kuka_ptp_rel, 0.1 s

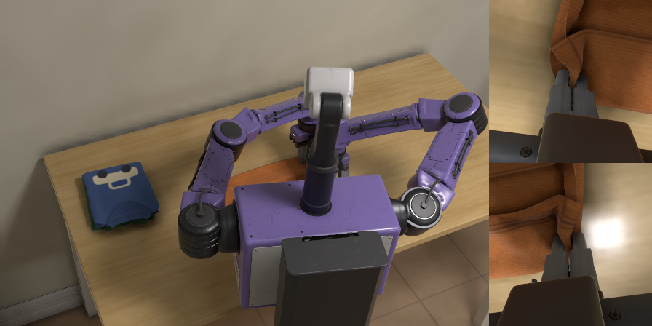R joints 117 42 51 121 -60 -73 72, 413 -144 16, 0 3 -100, 30 -95 -3, 7. L joints 92 -12 74 48 -48 -96 -74, 539 -105 16, -1 2 -100, -30 95 2, 6. Torso joints 666. Base. Camera -916 321 1466, 70 -12 -70, -14 -99 3

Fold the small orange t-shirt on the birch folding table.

R: PTP_REL {A1 -1.84, A2 0.66, A3 1.53, A4 -0.12, A5 -0.91, A6 -1.18, A7 0.80}
R: GRIP(7.3)
L: PTP_REL {A1 -0.28, A2 -0.12, A3 -0.12, A4 -0.21, A5 -0.23, A6 0.24, A7 -0.16}
L: GRIP(6.9)
SET_torso({t1 2.6})
